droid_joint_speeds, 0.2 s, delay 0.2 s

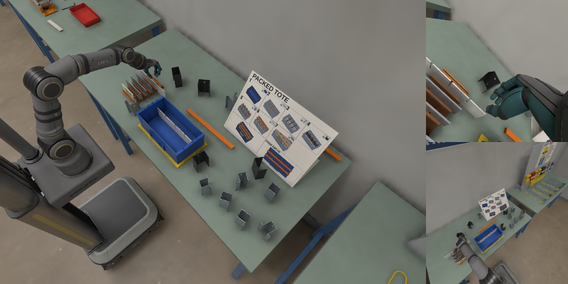R joints -3 13 5 98 -11 33 16, 556 64 155, -1 0 -100, 100 -1 -1, 12, tips 13 27 105, 18 52 105, 3 51 105. Torso joints 505. Base. Camera 135 -785 1031, 36 38 -85, 73 -68 0

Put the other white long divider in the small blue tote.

[-0.30, 0.24, -0.04, -0.23, -0.25, 0.06, 0.41, 0.85, 0.000, 0.000, 0.000, 0.000, 0.000, 0.000, 0.000, 0.000, 0.000, 0.000, 0.000, 0.000, 0.00]
